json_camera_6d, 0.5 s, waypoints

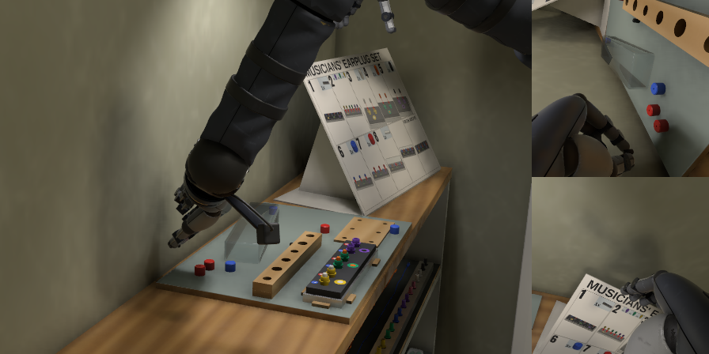R 171 -270 1384, -3 96 27, -74 -20 65, 96, tips 15 -12 123, 21 106 124, 4 106 125, -13 107 122, -28 104 102. L -122 87 1110, -62 62 49, -42 27 -87, 0, tips 15 -39 125, 16 -56 126, 7 -43 68, -10 -41 60, -22 -41 54. Camera 446, 3 -96 -27
{"right": {"position": [0.171, -0.270, 1.384], "rotation": [-0.677, 0.179, -0.714, -0.735, -0.198, 0.648], "gripper": 0.096, "thumb": [0.015, -0.012, 0.123], "index": [0.021, 0.106, 0.124], "middle": [0.004, 0.106, 0.125], "ring": [-0.013, 0.107, 0.122], "little": [-0.028, 0.104, 0.102]}, "left": {"position": [-0.122, 0.087, 1.110], "rotation": [0.667, 0.739, -0.094, -0.419, 0.268, -0.868], "gripper": 0.000, "thumb": [0.015, -0.039, 0.125], "index": [0.016, -0.056, 0.126], "middle": [0.007, -0.043, 0.068], "ring": [-0.010, -0.041, 0.060], "little": [-0.022, -0.041, 0.054]}}

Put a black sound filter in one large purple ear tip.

{"right": {"position": [0.171, -0.270, 1.384], "rotation": [-0.677, 0.178, -0.714, -0.735, -0.198, 0.648], "gripper": 0.096, "thumb": [0.015, -0.012, 0.123], "index": [0.021, 0.106, 0.124], "middle": [0.004, 0.106, 0.125], "ring": [-0.013, 0.107, 0.122], "little": [-0.028, 0.104, 0.102]}, "left": {"position": [0.066, 0.074, 1.142], "rotation": [0.641, 0.754, -0.144, -0.487, 0.255, -0.835], "gripper": 0.000, "thumb": [0.016, -0.044, 0.123], "index": [0.017, -0.051, 0.124], "middle": [0.006, -0.043, 0.069], "ring": [-0.010, -0.041, 0.060], "little": [-0.021, -0.040, 0.055]}}
